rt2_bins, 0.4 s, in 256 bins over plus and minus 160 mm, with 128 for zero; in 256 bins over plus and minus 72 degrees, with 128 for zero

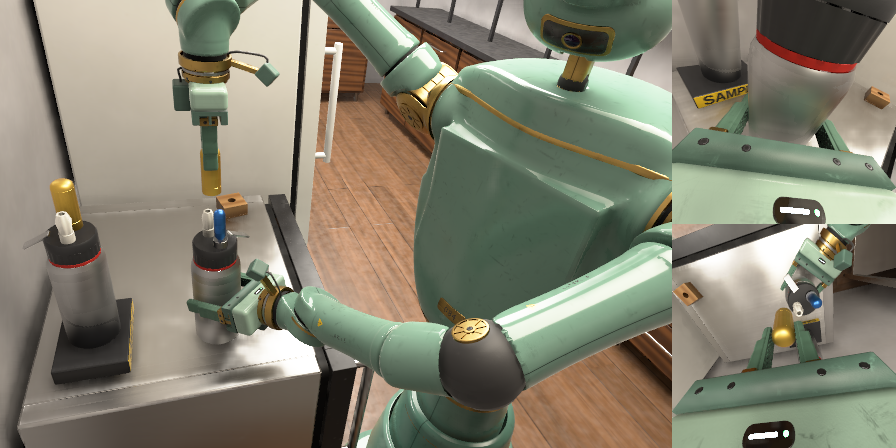R 449 -288 327, 0 -1 -100, 29 96 -1, 29. L 467 -256 86, 46 -85 -26, -88 -48 0, 78. Base. Camera 677 341 657, -51 -66 -55, -83 55 11

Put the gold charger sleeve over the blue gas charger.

0 133 168 133 128 128 153 254 128 128 128 128 128 128 97 128 128 128
